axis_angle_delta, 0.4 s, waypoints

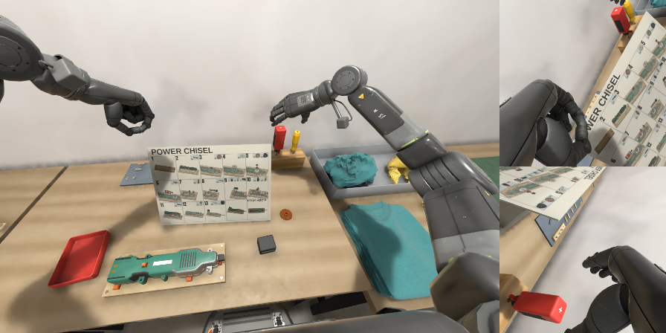R 603 -204 299, 57 0 -82, 0 100 0, 96, tips 15 -8 124, 21 104 125, 4 104 125, -13 105 122, -27 99 105. L 450 225 384, -1 0 -100, -82 57 1, 0, tips 16 -43 106, 20 -49 107, 7 -43 68, -10 -41 61, -21 -40 55. Base. Head -6 46. Camera 72 -8 629, 69 -7 -72, -10 -100 0

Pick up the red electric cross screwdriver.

right position: 3.9 0.3 -3.9; rotation: -0.05 0.98 0.17 5.7; gripper: 7.4; thumb: 0.0 1.3 0.0; index: 0.0 -1.2 0.1; middle: 0.0 -1.2 0.0; ring: 0.0 -1.4 0.0; little: 0.0 -0.7 0.3
left position: 0.1 0.0 0.0; gripper: 0.0; thumb: 0.2 -0.6 -0.4; index: 0.1 0.5 -0.3; middle: 0.0 0.0 0.0; ring: 0.0 0.0 0.0; little: 0.0 0.0 0.0
base: 0.0 0.0 0.0
head: 0.1 0.0
